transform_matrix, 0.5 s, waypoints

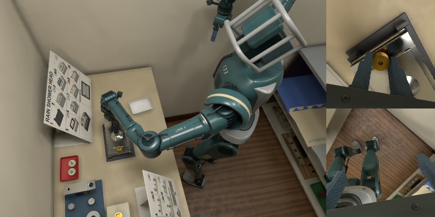R 249 -251 347, 0 0 -100, 0 -100 0, 110. L 522 336 81, 0 -1 -100, -99 12 0, 25. Base. Camera 90 779 1195, 19 -48 -85, -89 -46 6
right matrix: 1.000 0.000 -0.001 0.249 0.000 -1.000 0.000 -0.251 -0.001 0.000 -1.000 0.347; gripper: 0.110
left matrix: -0.116 -0.993 0.000 0.522 -0.993 0.116 -0.010 0.336 0.010 -0.001 -1.000 0.081; gripper: 0.025
base: 0.000 0.000 0.000

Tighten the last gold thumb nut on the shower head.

left matrix: -0.933 -0.360 0.005 0.522 -0.360 0.933 -0.004 0.336 -0.003 -0.006 -1.000 0.081; gripper: 0.017
